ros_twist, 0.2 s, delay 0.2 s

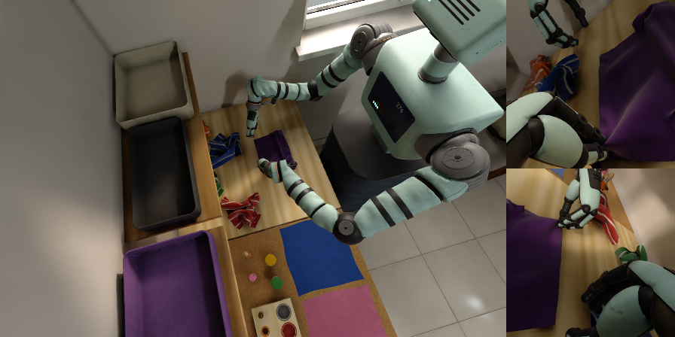R 478 -232 72, 0 0 -100, 58 81 0, 30, tips 12 18 104, 18 61 105, 3 61 105. L 477 -48 29, 0 0 -100, -46 89 0, 0, tips 12 -33 105, 18 -41 105, 3 -39 106. Base. Camera 568 332 955, -4 -40 -92, -96 25 -7

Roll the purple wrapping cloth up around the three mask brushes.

right_twist: {linear: {x: 0.000, y: 0.000, z: 0.000}, angular: {x: 0.00, y: 0.00, z: 0.00}}
right_gripper: {position: 0.030}
right_thumb: {thumb_x: 0.000, thumb_y: 0.000, thumb_z: 0.000}
right_index: {index_x: 0.000, index_y: 0.000, index_z: 0.000}
right_middle: {middle_x: 0.000, middle_y: 0.000, middle_z: 0.000}
left_twist: {linear: {x: -0.032, y: -0.004, z: 0.055}, angular: {x: 0.00, y: 0.00, z: 0.00}}
left_gripper: {position: 0.000}
left_thumb: {thumb_x: 0.000, thumb_y: 0.000, thumb_z: 0.000}
left_index: {index_x: 0.000, index_y: 0.000, index_z: 0.000}
left_middle: {middle_x: 0.000, middle_y: 0.000, middle_z: 0.000}
cmd_vel: {linear: {x: 0.000, y: 0.000}, angular: {z: 0.00}}
